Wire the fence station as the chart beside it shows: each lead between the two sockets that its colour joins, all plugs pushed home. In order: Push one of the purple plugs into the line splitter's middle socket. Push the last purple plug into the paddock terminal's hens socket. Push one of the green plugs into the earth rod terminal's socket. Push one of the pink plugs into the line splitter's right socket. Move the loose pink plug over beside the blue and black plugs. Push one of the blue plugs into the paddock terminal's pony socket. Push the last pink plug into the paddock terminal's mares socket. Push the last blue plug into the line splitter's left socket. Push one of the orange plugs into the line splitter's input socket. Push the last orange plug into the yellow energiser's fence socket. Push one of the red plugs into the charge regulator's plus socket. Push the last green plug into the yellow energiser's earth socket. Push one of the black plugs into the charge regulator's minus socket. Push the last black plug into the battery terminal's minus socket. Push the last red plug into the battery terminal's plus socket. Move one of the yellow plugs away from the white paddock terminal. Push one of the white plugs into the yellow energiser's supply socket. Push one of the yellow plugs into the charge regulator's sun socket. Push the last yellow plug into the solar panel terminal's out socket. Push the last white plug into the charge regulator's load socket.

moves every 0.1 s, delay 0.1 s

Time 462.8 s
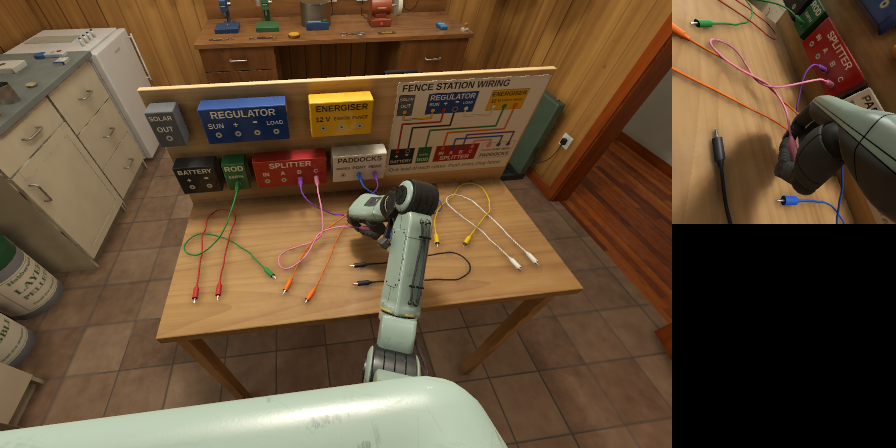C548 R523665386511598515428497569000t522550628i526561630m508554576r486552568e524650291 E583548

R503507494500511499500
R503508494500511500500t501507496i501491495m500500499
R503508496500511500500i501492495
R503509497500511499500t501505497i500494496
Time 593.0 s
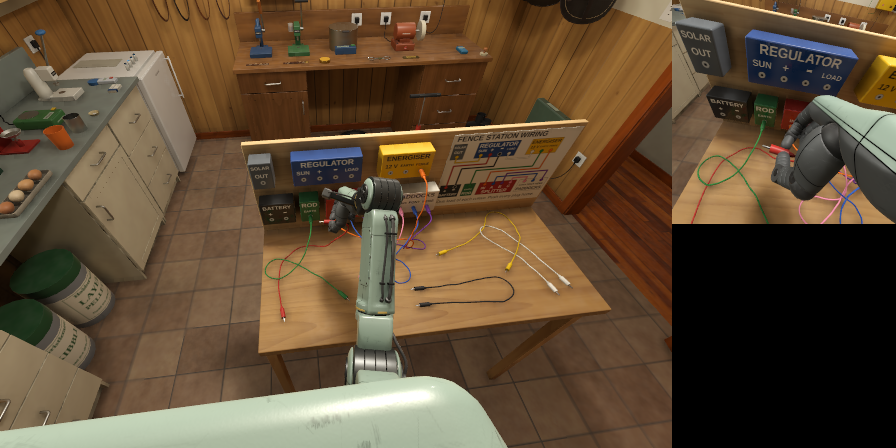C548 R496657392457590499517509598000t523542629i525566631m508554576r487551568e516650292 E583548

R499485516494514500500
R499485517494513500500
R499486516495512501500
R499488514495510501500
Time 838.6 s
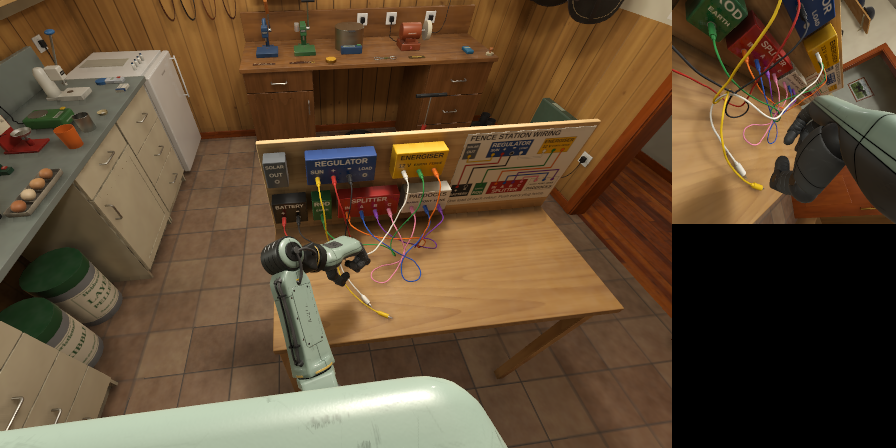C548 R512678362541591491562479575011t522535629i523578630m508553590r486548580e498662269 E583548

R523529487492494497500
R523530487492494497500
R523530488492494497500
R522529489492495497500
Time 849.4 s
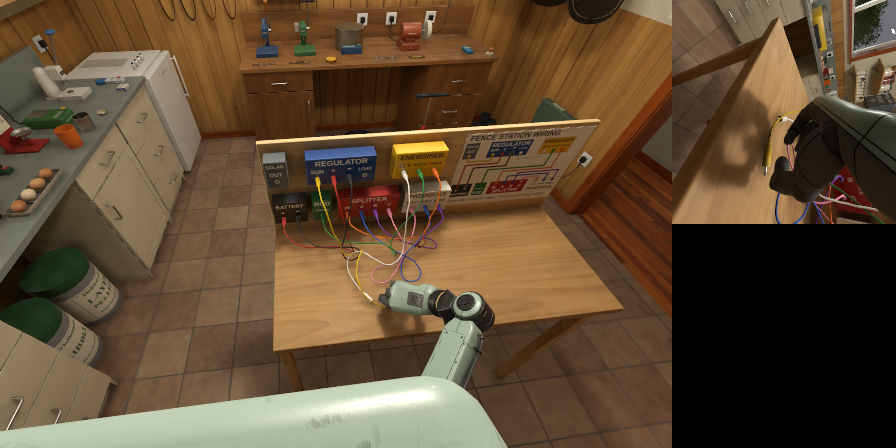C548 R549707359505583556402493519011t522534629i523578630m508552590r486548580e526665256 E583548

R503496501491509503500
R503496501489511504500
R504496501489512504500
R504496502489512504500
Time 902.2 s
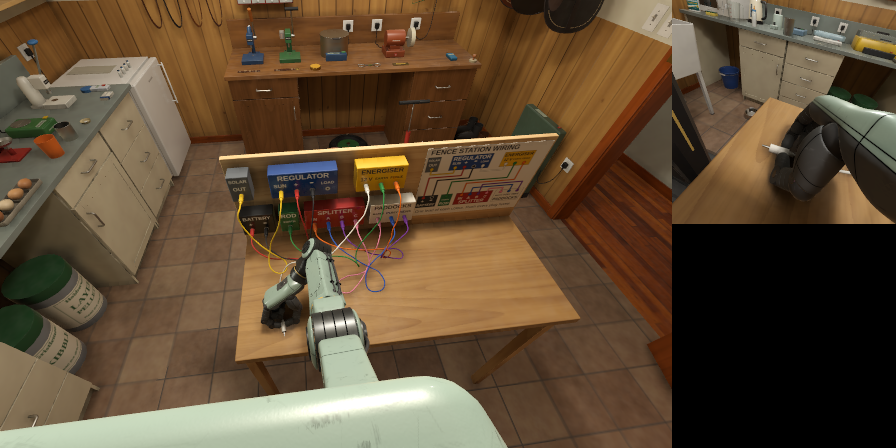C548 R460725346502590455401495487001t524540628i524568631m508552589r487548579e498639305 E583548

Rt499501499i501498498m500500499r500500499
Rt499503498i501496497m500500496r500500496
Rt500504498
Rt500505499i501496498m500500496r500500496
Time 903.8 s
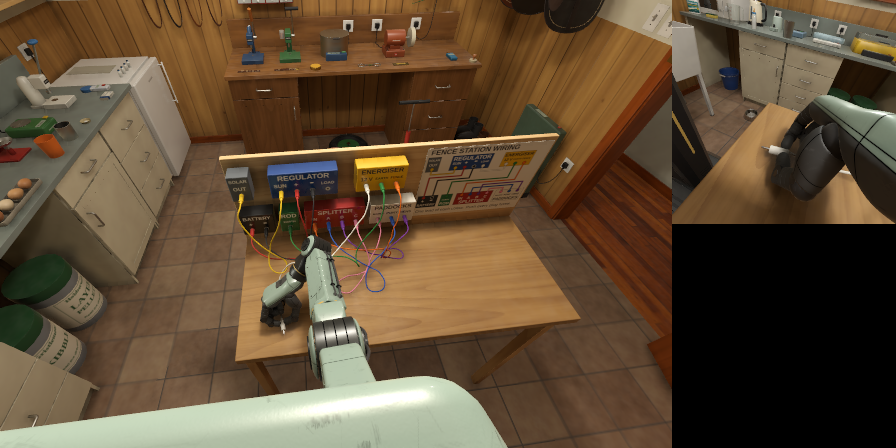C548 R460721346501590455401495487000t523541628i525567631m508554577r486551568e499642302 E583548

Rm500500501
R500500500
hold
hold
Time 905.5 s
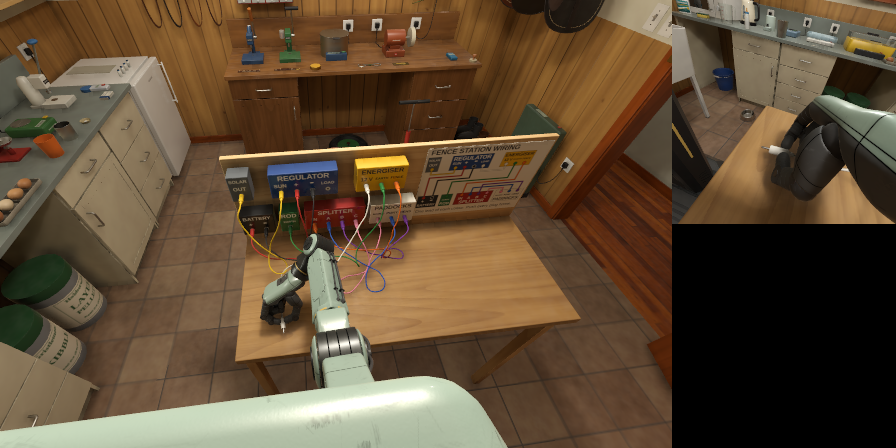C548 R461718346499589455400496494000t523541628i525567631m508554578r486551569e500645298 E583548

R508486500500514499500t502504498i501496498
R509485500500514499500t502505498i501495498m500500499r500500499
R510485501500515499500t501506497i501495497
R510484500500515500500t501507497i501494497r500500498
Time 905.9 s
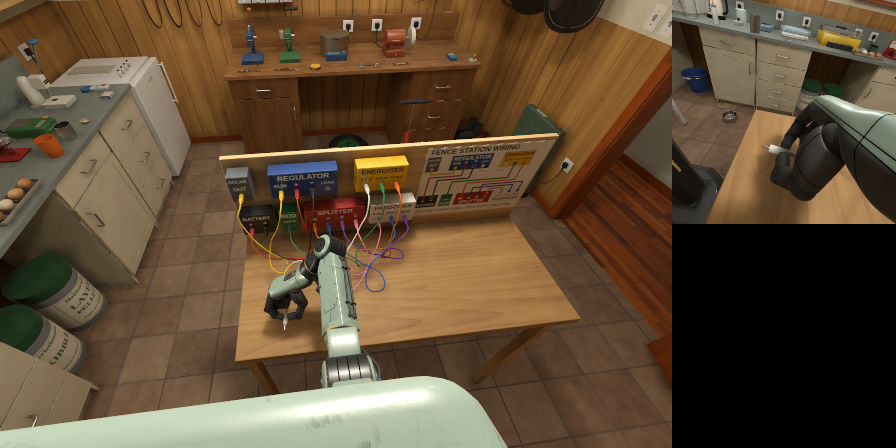C548 R464712346491590457401498515000t524541628i525566631m508554577r486551569e505653289 E583548

R510483500500515500500m500500499
R511483501500515499500t501508497i501493497
R512484501500515499500
R512483500500515499500
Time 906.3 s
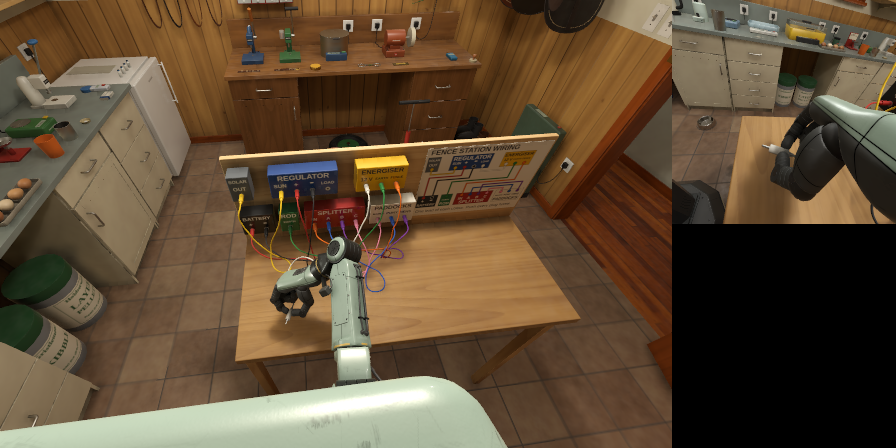C548 R468704346482590461407498538000t524541628i525566631m508554576r486551567e508658280 E583548

R512483501500515499500
R512483503500515499500
R512483504500515500500
R513482506500515500500
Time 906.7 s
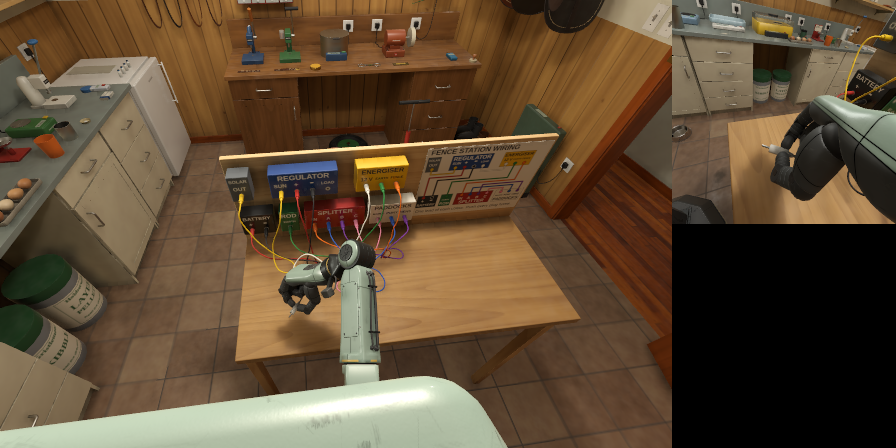C548 R472696347475591467419499559000t524541628i525566631m508554576r486551567e511662272 E583548

R513482508501515500500
R513482510501515500500
R513483511501515500500
R513483512501515499500
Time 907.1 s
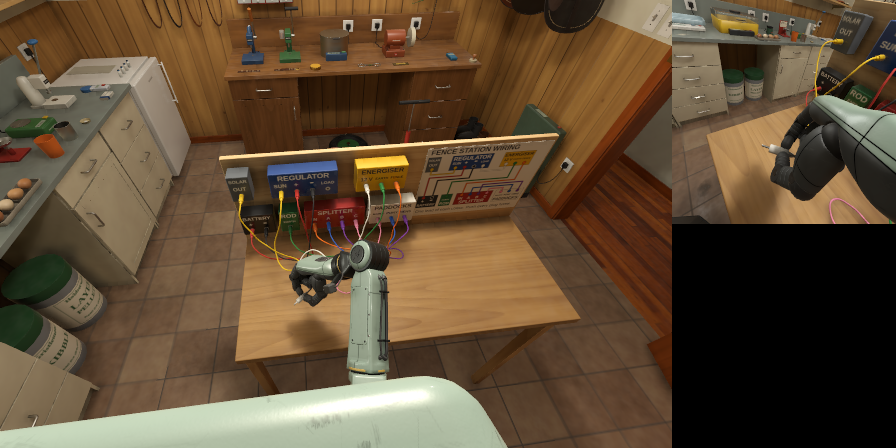C548 R477688352468591474435498576000t524541628i525566631m508554576r486551567e512663268 E583548

R512483513501515499500
R512483514501515500500
R512483515501515500500
R513482516501515500500t501505497i501495497m500501499r500501500
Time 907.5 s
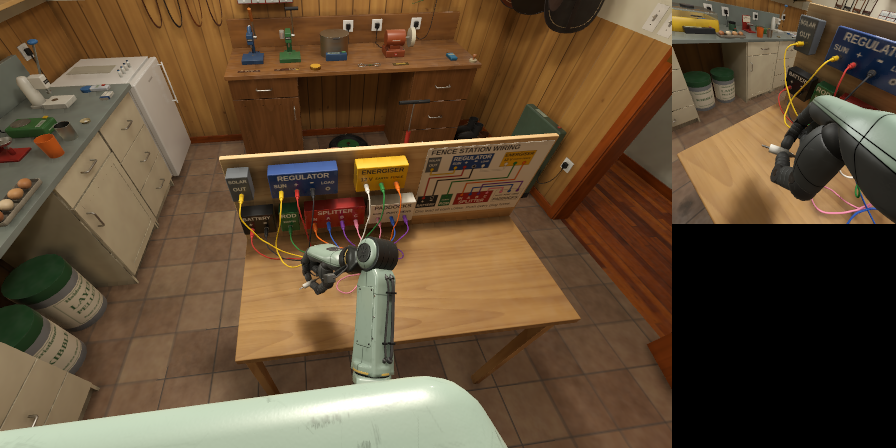C548 R482681358463592484454497589000t524541628i525566631m508554576r486551567e513663267 E583548

R513483517501515500500t501504498i501496498
R513484517500515499500t500504498i500497498
R512484517500515499500t500503498m500499502r500499501
R511485518500515499500t500504498i501497498
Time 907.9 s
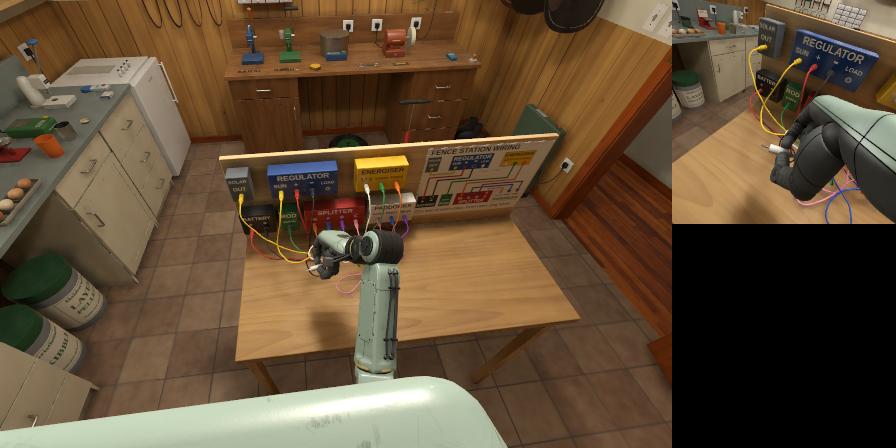C548 R488673366461592493476497597001t524541628i525567631m508554575r486552567e514662269 E583548

R511486519499515499500r500499502
R512487519498515500500m500500501
R512487520497515500500t500503499
R511488520497515499500m500500501
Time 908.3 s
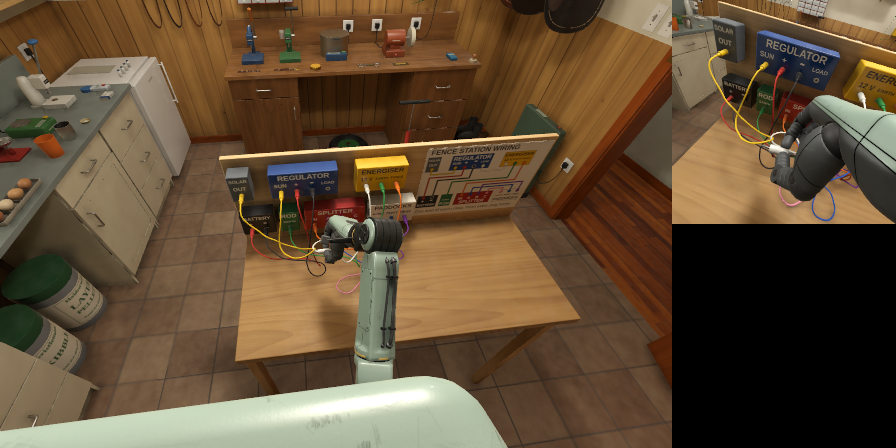C548 R493667375460592500499500600000t524541628i525567631m508553578r487551569e514660274 E583548

R511488521497515499500t500504498i500496498
R510489521496515500500t500503499m500500499r500500499
R510490521495514500500t500504498m500500499
R510491522495514499500
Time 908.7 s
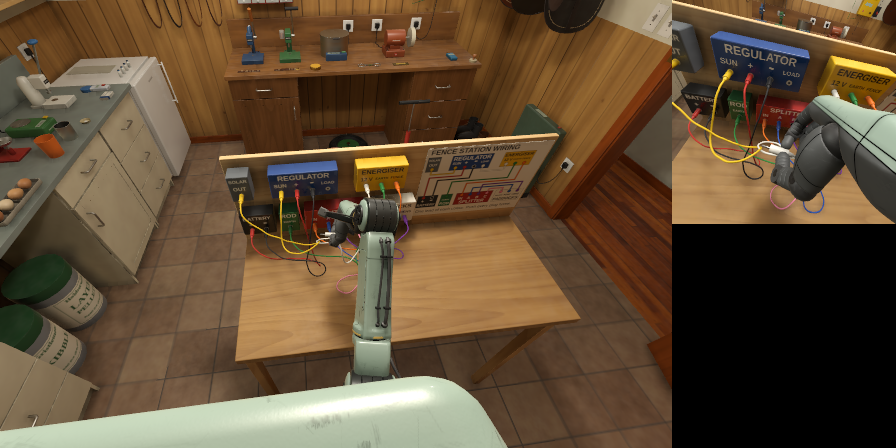C548 R497662385460592503522506597000t524541628i525567631m508553578r487551569e514656283 E583548

R509491524495514499500m500500501r500500501
R509491524494514500500t501505498m500501500r499500500
R509492523494514500500i501495498r500501499
R507493521494513500500t501506497i501494497m500500499
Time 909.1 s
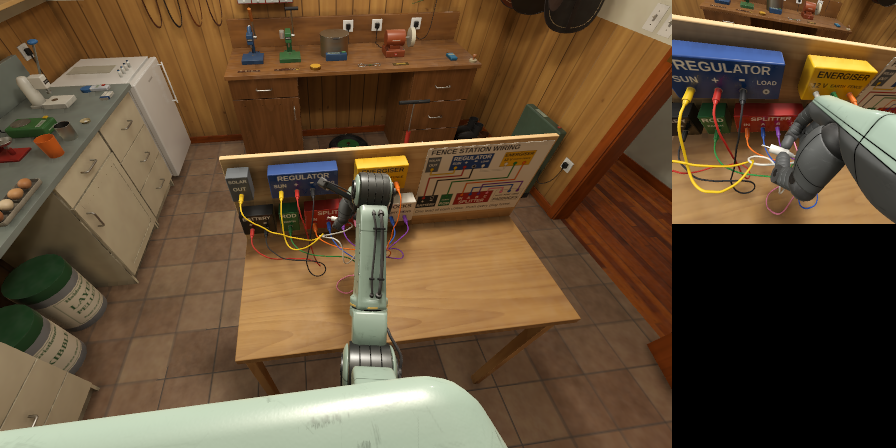C548 R502659396460592503542515589000t524541628i525567631m508554578r486551569e514649294 E583548

R506494520495511500500t501507497m500500499
R506496516496509500500i501493496
R505497512496507500500m500500499
R503498508498504500500i501494497
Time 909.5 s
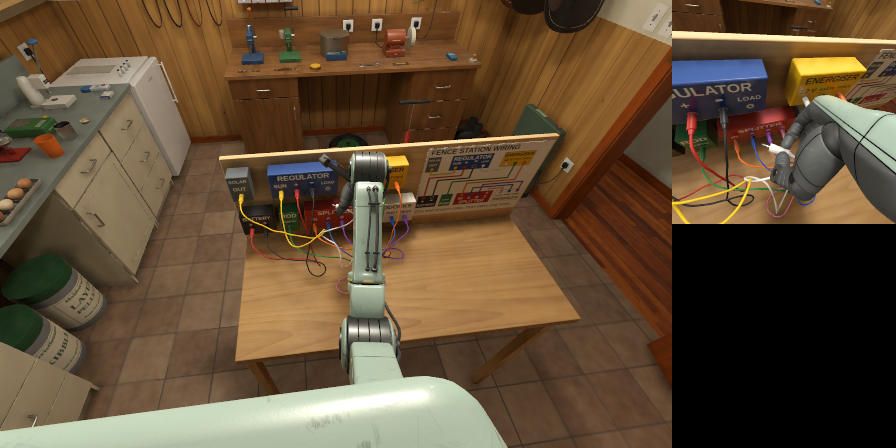C548 R504657404460592502555523580000t524541628i525566631m508554576r487552568e513642303 E583548

R502499505499503500500t500505499i501496499r500500499
Rt500504499m500500501r500499500
Rr500499501
Rm500500502r500499502
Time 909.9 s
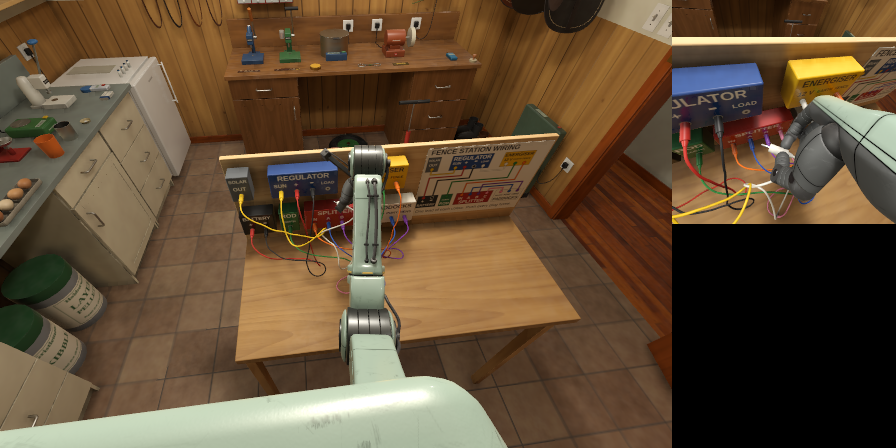C548 R505656406460592501558524578000t524541629i525567632m508554576r487551568e513639306 E583548

hold
hold
hold
hold
hold
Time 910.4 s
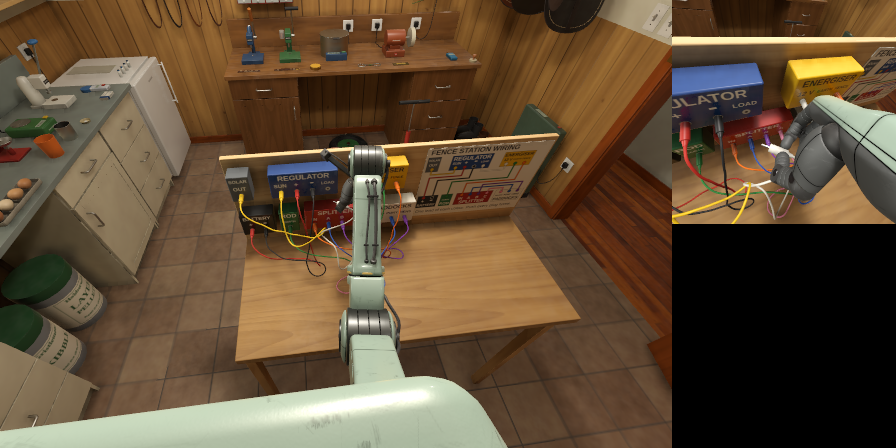C548 R505656406460592501558524578000t524541629i525566632m508554578r487551569e513639306 E583548

hold
hold
hold
hold
hold
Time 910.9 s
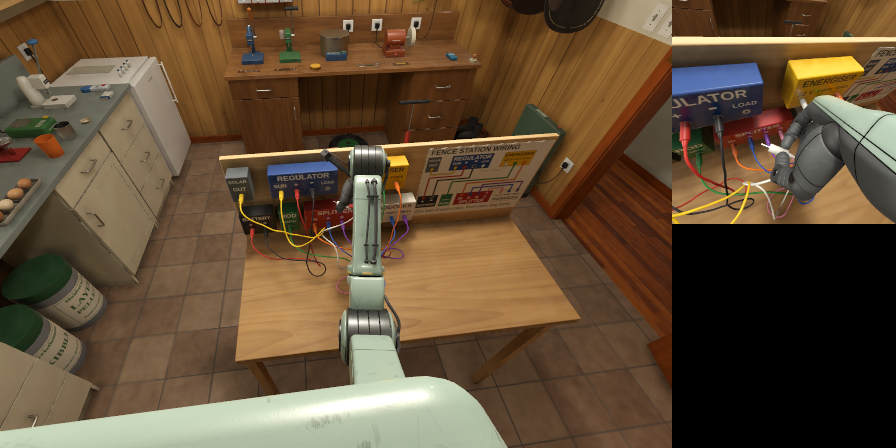C548 R505656406460592501558524578000t524541629i525566632m508554578r487551569e513639306 E583548

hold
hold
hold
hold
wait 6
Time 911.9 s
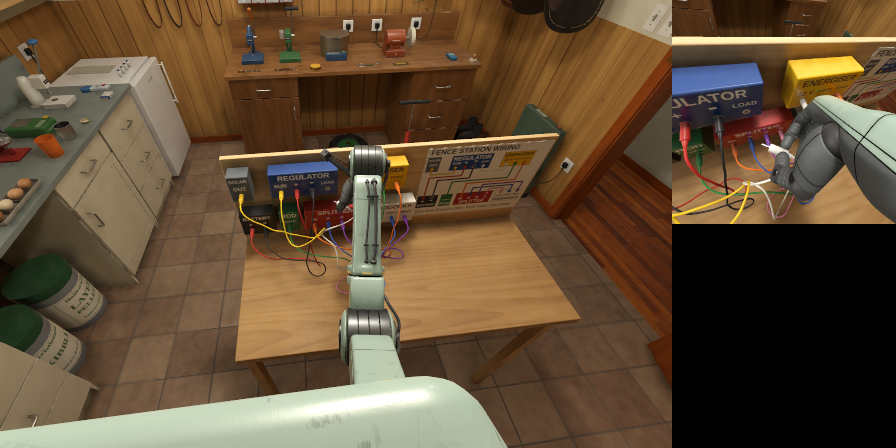C548 R505656406460592501558524578000t524541629i525566632m508554578r487551569e513639306 E583548

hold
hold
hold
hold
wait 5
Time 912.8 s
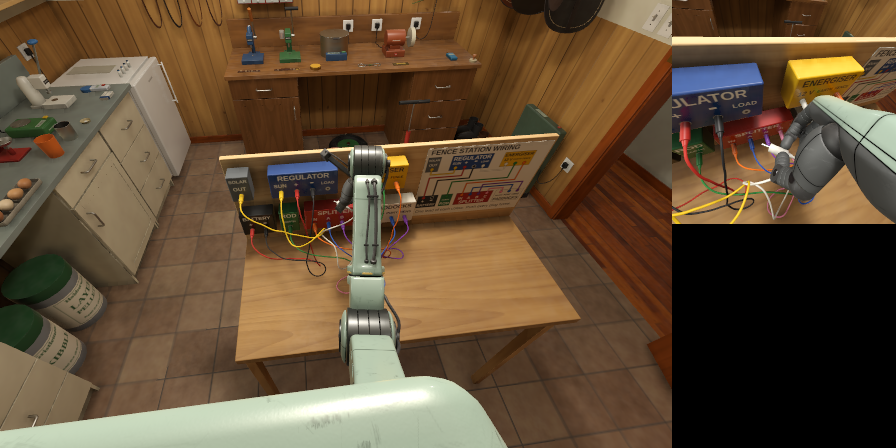C548 R505656406460592501558524578000t524541629i525566632m508554578r487551569e513639306 E583548

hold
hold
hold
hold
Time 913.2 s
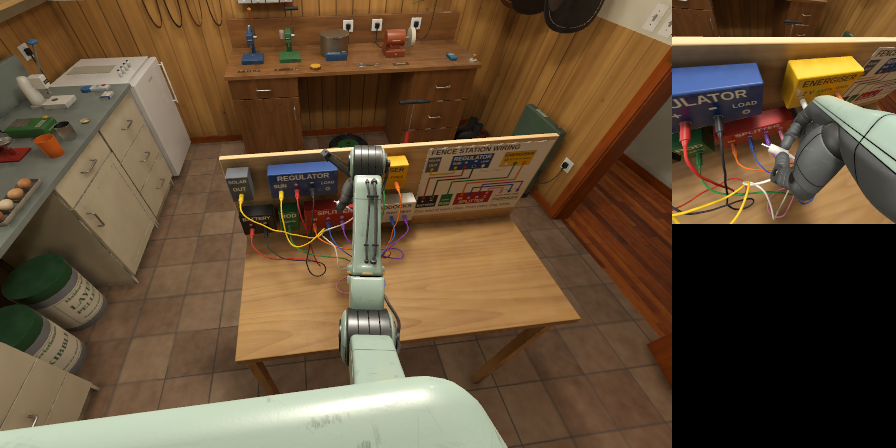C548 R505656406460592501558524578000t524541629i525566632m508554578r487551569e513639306 E583548

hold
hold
R500499500500501500500
R500499500501503500500
R499500501502505499500
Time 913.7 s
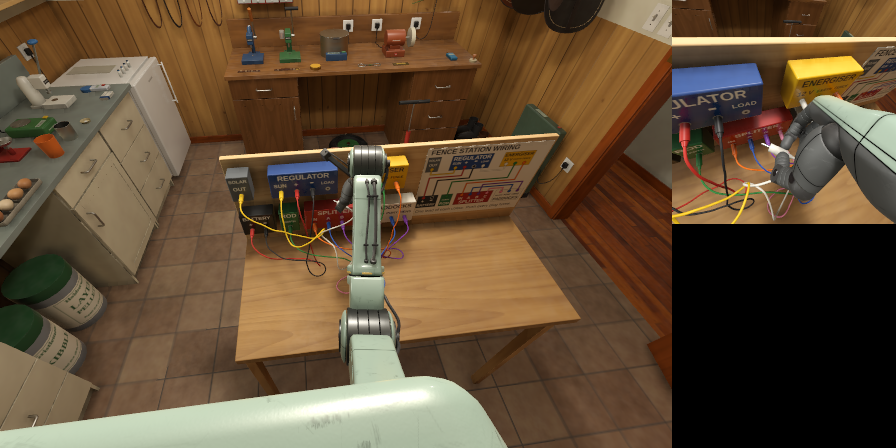C548 R505656406460592502559524577000t524541629i525566632m508554578r487551569e513639306 E583548

R498500501502508499500
R498500501502511499500
R497500502502513498500
R496500502502514498500
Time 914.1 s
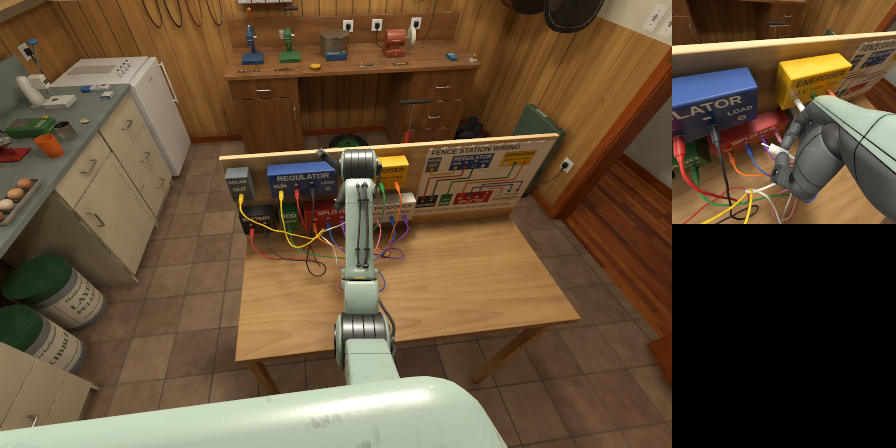C548 R505656407462592510570521569000t524541629i525566632m508554578r487551569e511640304 E583548

R495501503502515499500i500496497m500499501
R495502503502515500500t500505498i500495497m500499500
R494501503502515500500t501506497m500500499r500501499
R494501504501515500500i501494497m500501498
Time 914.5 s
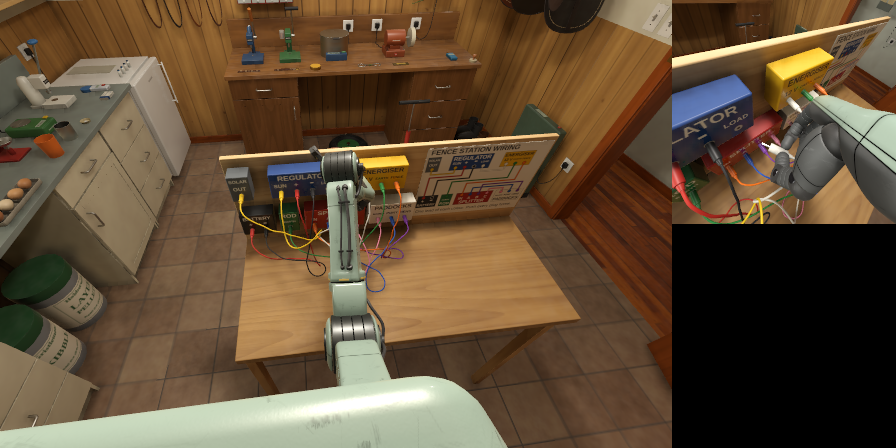C548 R503657410467592521584518552000t524541629i525566631m508553578r487551569e506641304 E583548

R493501504500515501500t500507496i501493496m500501498r500501499
R493502504499515503500t500508496r500500499
R492503503499515503500
R492503502499515503500
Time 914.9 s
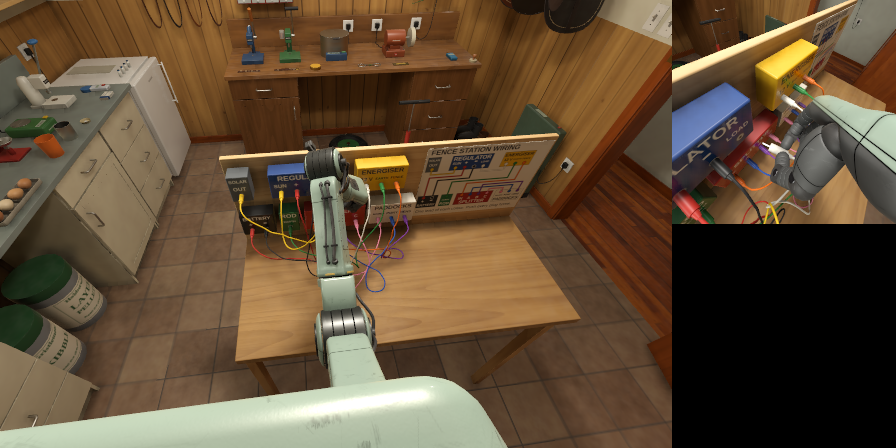C548 R500657413470591529593521531000t524541629i525566631m508554576r487552568e502639306 E583548

R491502502499514504500
R490502503499512504500
R491503503499511504500
R493502505499509503500
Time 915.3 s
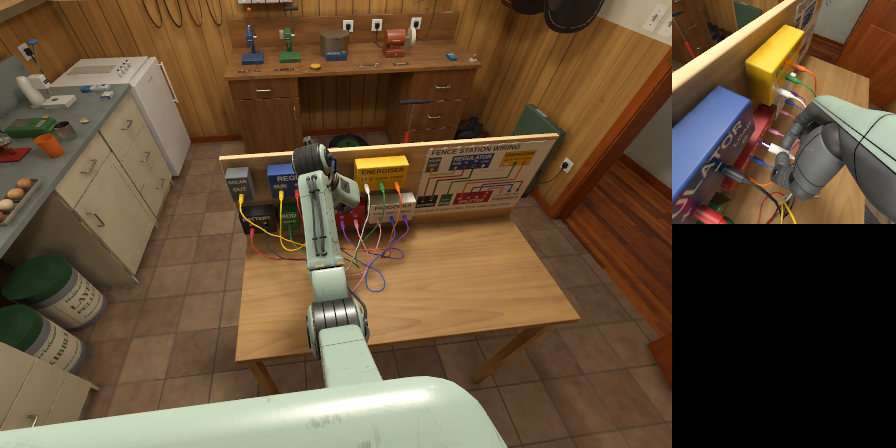C548 R496659415471590534596527511000t524541629i525566631m508554576r487551568e499635309 E583548

R494502508499506502500
R496501509t501507497
R498500509t501504498i501496498
R499500507500500500500t500504498
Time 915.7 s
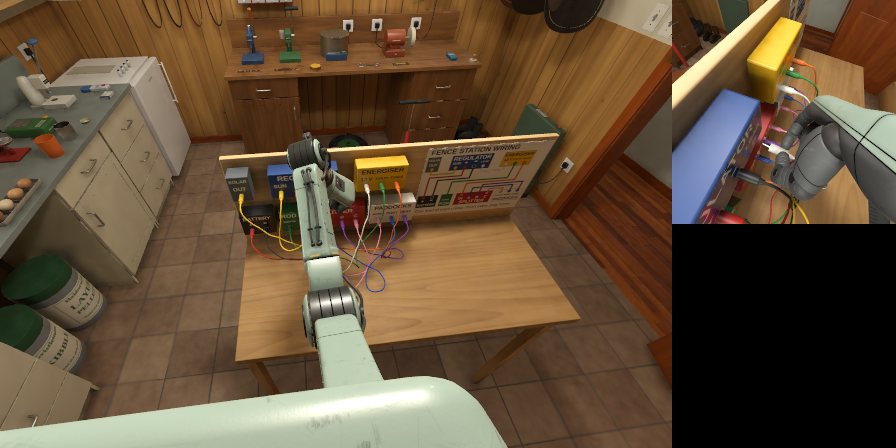C548 R494660418471589535595530503000t524541629i525566631m508554576r487551568e497631312 E583548

R500499504m500500501r500500501
Rm500499502
R500500500r500499502
R500500500
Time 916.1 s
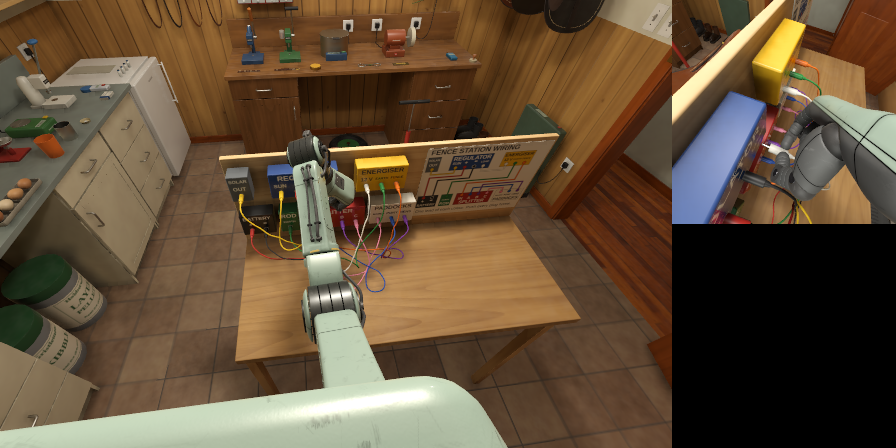C548 R494659420471589535595530503000t524541629i525566631m508554578r487551569e497629314 E583548

hold
hold
R500500500499500500500
R501499501498499500500
R501499502498498500500
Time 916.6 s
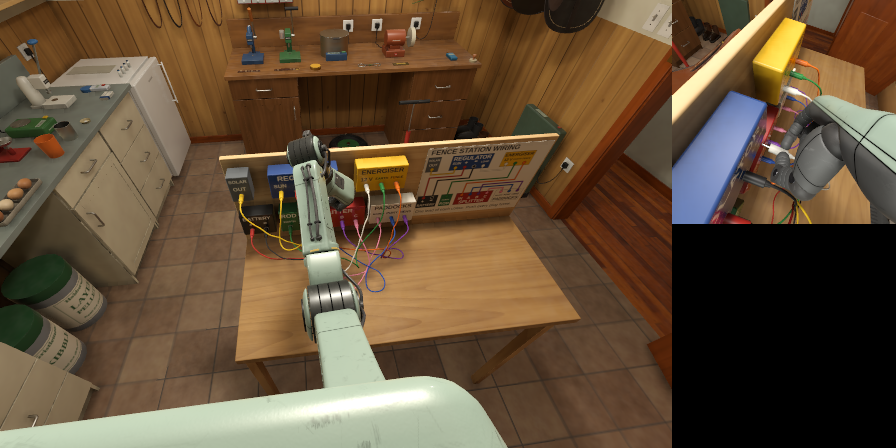C548 R494659420471590534595530503000t524541629i525566631m508553578r487550570e497629314 E583548

R501499502498499500500
R500499502
hold
R500500501
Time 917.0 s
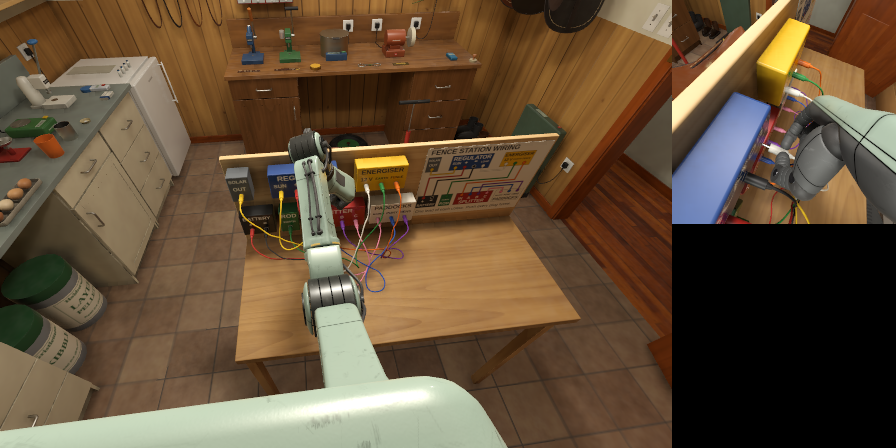C548 R494659421471590531595530504000t524541629i525566631m508553578r487550570e497626316 E583548

R500500501
R500499502
hold
R500500501
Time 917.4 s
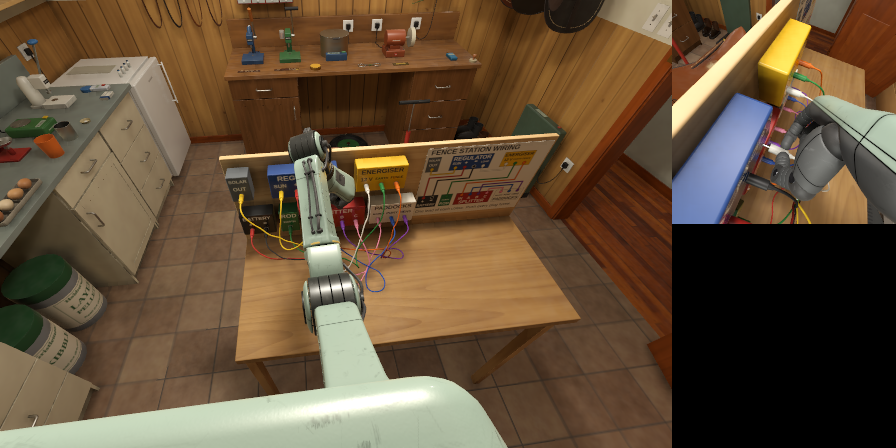C548 R494659422471590532595530504000t523541629i525566631m508553578r487550570e497626316 E583548

hold
hold
hold
Rt501505498r500500499
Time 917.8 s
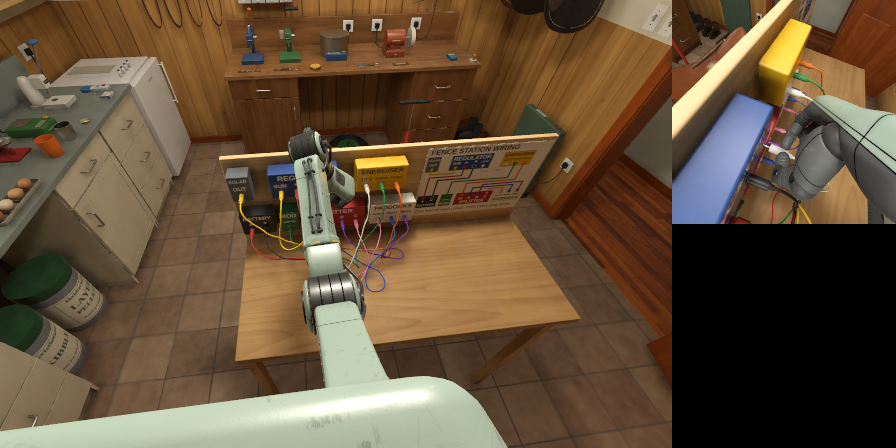C548 R494659422471590532595530504000t523541629i525566631m508553578r487550570e497626316 E583548

R500500501m500501499r500501499
R500500502
R500499502m500500499r500501499
R500499502t501506497i501495497m500500499
R500500503t501507497i501494497
